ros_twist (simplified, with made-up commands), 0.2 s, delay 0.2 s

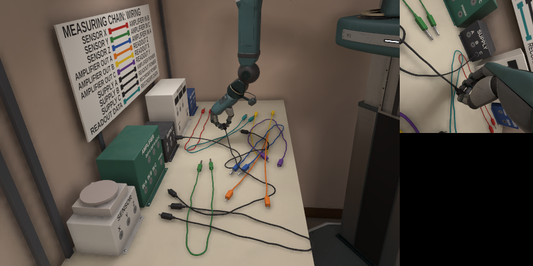R 399 -348 68, -20 -25 -95, 93 -34 -11, 8, tips 15 36 124, 23 57 126, 6 59 124. Base. Camera 843 630 567, -30 -85 -44, -92 37 -9

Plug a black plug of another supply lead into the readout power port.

twist: {linear: {x: 0.066, y: -0.065, z: 0.059}, angular: {x: -0.14, y: 0.59, z: 0.99}}
gripper: {position: 0.000}
thumb: {thumb_x: 0.003, thumb_y: 0.029, thumb_z: -0.022}
index: {index_x: -0.002, index_y: -0.018, index_z: -0.011}
middle: {middle_x: -0.001, middle_y: -0.013, middle_z: -0.010}
cmd_vel: {linear: {x: 0.000, y: 0.000}, angular: {z: 0.00}}
